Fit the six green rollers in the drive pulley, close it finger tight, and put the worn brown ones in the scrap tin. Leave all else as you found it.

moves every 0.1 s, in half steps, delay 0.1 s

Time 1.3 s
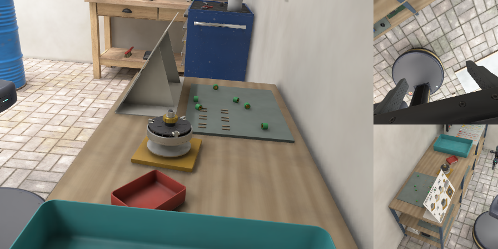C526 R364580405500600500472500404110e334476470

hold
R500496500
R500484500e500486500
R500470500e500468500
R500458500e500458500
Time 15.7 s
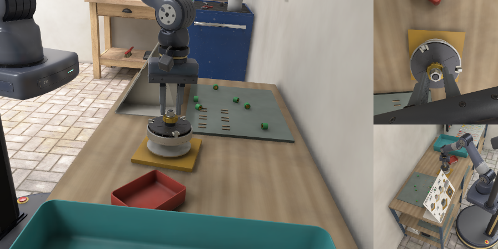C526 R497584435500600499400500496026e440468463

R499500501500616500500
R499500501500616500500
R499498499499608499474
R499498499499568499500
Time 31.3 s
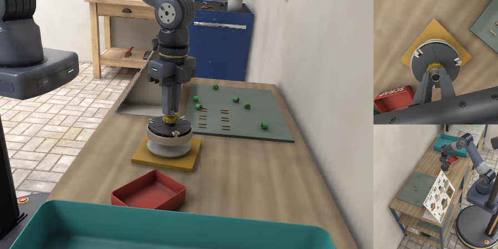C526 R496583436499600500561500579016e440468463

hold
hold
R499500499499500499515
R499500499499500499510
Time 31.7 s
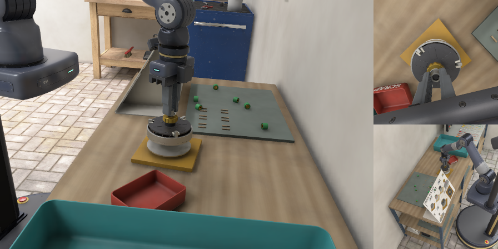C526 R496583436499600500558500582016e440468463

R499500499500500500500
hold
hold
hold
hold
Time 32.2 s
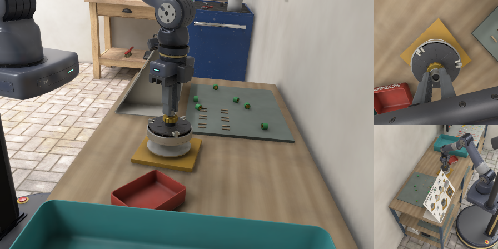C526 R497583436499600500558500582020e440468463

hold
R499498501500508500500
R500498500500548500500
R499498499500592500500
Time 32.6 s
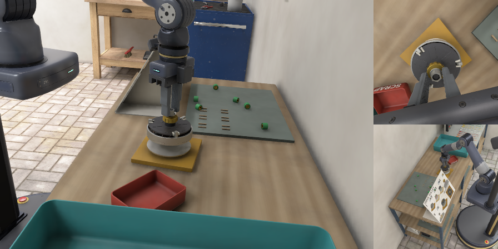C526 R497583436499600500558500581026e440468463

R497498500500612500500
R497498500500614500500
R499498501500616500500
R499498501500618500500
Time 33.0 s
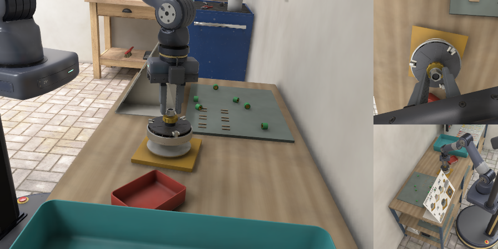C526 R497583435499600500598500518026e440468463

R499498501500618500500
R499498501500618500500
R497498500500618500500
R497498500500616500500
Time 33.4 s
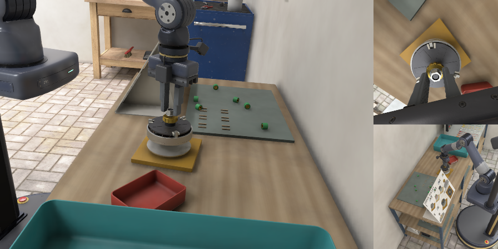C526 R497583436500600501576500435026e440468463

R499500499500616500500
R500500500500618500500
R497498500500616500500
R497498500500616500500
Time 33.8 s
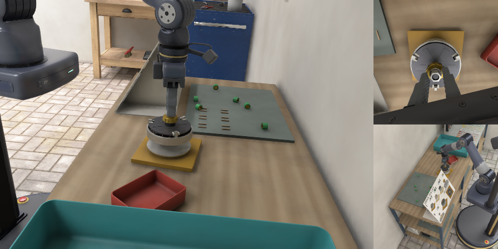C526 R497583435500600500500500400026e440468463

R497498500500618500500
R499500499500616500500
R497498500500616500500
R499498501500616500500
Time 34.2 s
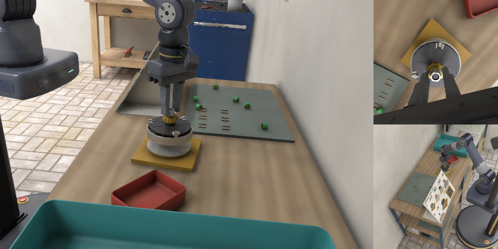C526 R497583435500600500423500436026e440468463

R499498501500616500500
R497500500500616500500
R497498500500616500500
R497498500500618500500
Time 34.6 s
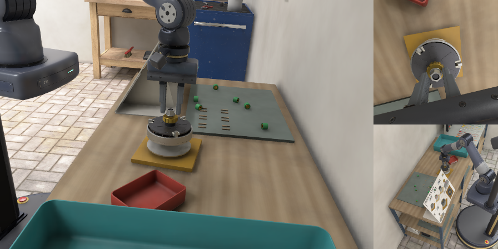C526 R497583436500600500402500517026e440468463

R499498499499616499500
R499500499499608499474
R499498501500570500500
hold
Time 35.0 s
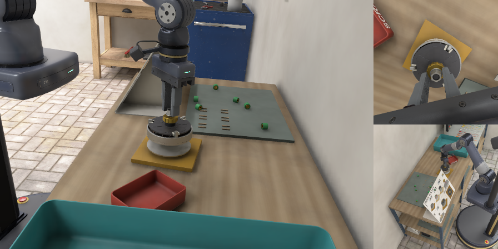C526 R497583435500600499448500586025e440468463

hold
R497498500500492500500
R499498499500452500500
R499498499500408500500
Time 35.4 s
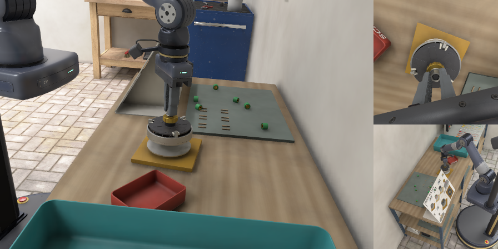C526 R496583436499600500456500590016e440468463

R497498500500388500500
R497498500500384500500
R497498500500382500500
R497498500500382500500
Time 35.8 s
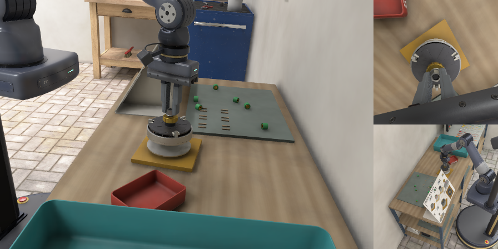C526 R496583436500600499406500535016e440468463

R497498500500384500500
R497498500500384500500
R497498500500382500500
R497498500500384500500
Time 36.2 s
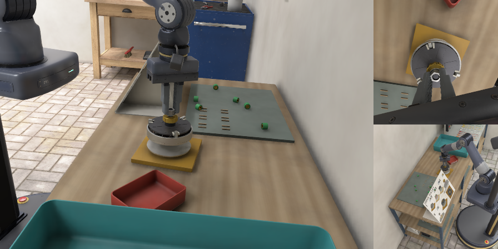C526 R497583435500600500414500450016e440468464

R497498500501384501500
R497498500501382501500
R497498500500384500500
R497498500500384500500
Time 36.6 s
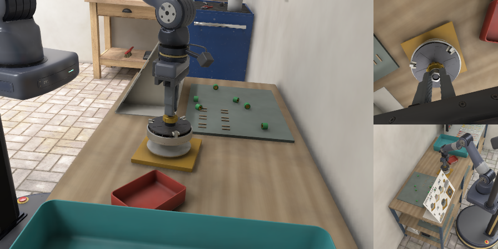C526 R497583435500600500483500401016e440468463

R497498500500384500500
R497498500500384500500
R497498500500382500500
R497498500500382500500
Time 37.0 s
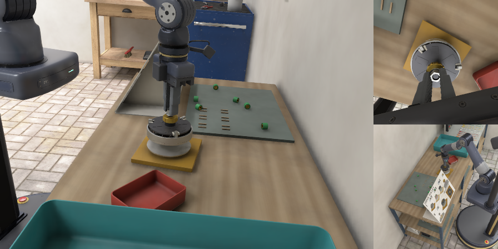C526 R497583436500600500564500423016e440468463

R497498500500384500500
R497498500500384500500
R497498500500384500500
R497498500500382500500
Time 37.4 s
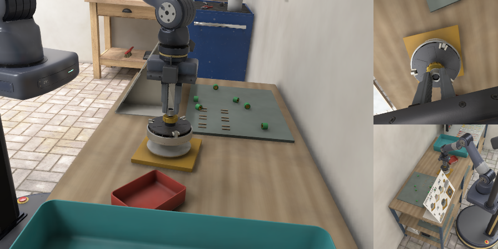C526 R497583436500600500600500500016e440468464

R497498500500382500500
R497498500500392500500
R497498500500432500500
R497498500500476500500
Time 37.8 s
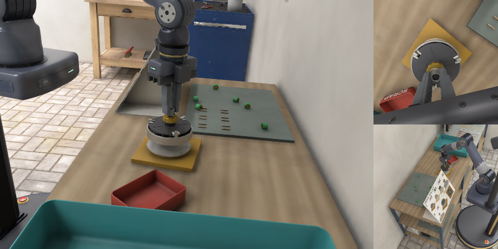C526 R497583436499600500566501575016e440468464

hold
hold
R497498500500500500515
R497498500500500500510
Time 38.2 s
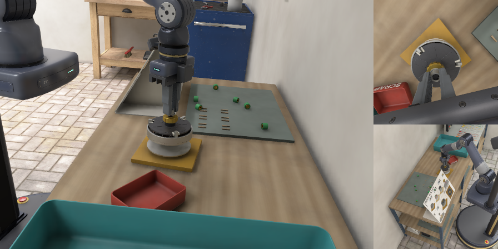C526 R497583436500600500558501582016e440468464

hold
hold
R499498499500508500500
R497498500500548500500
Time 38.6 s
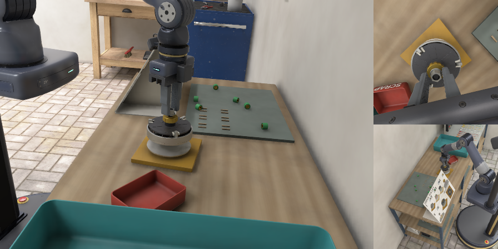C526 R496583436499600500558501582026e440468464

R497500500500592500500
R499500501500612500500
R500500500500618500500
R499498501500616500500
